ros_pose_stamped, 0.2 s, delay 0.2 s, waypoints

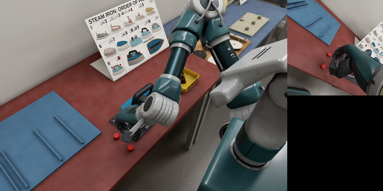R 376 -2 98, 0 0 -100, 99 -13 1, 36, tips 15 22 124, 24 72 125, 7 73 125, -10 40 66, -21 39 59. Base. Camera 113 308 707, 38 -57 -72, -83 -56 0
pose: {position: {x: 0.3762, y: -0.0017, z: 0.0980}, orientation: {x: 0.753, y: 0.658, z: 0.002, w: 0.002}}
gripper: {position: 0.0358}
thumb: {thumb_x: 0.0150, thumb_y: 0.0216, thumb_z: 0.1240}
index: {index_x: 0.0237, index_y: 0.0722, index_z: 0.1253}
middle: {middle_x: 0.0066, middle_y: 0.0726, middle_z: 0.1254}
ring: {ring_x: -0.0097, ring_y: 0.0402, ring_z: 0.0656}
little: {little_x: -0.0210, little_y: 0.0389, little_z: 0.0591}
base: {forward: 0.0000, left: 0.0000, turn_left: 0.000}

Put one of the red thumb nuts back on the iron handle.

pose: {position: {x: 0.3745, y: 0.0044, z: 0.0500}, orientation: {x: 0.753, y: 0.658, z: 0.002, w: 0.001}}
thumb: {thumb_x: 0.0149, thumb_y: 0.0211, thumb_z: 0.1240}
index: {index_x: 0.0237, index_y: 0.0722, index_z: 0.1252}
middle: {middle_x: 0.0066, middle_y: 0.0724, middle_z: 0.1248}
ring: {ring_x: -0.0097, ring_y: 0.0402, ring_z: 0.0646}
little: {little_x: -0.0211, little_y: 0.0389, little_z: 0.0589}
base: {forward: 0.0001, left: 0.0000, turn_left: 0.000}
